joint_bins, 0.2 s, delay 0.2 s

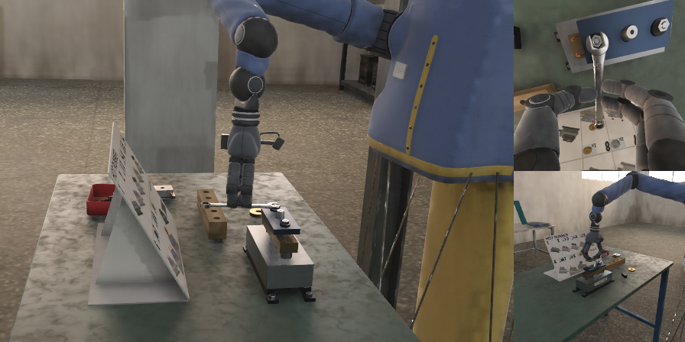R joints 106 8 -109 102 -66 9 122, 688 161 139, 4 9 -100, 45 89 10, 5, tips 0 -15 159, 15 13 161, -15 14 162. Torso joints 725. Base. Camera 1184 1355 604, -39 -88 -29, -92 39 5

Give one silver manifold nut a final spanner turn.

128 130 128 133 128 125 150 0 128 128 128 128 128 128 128 128 128 129 128 128 128
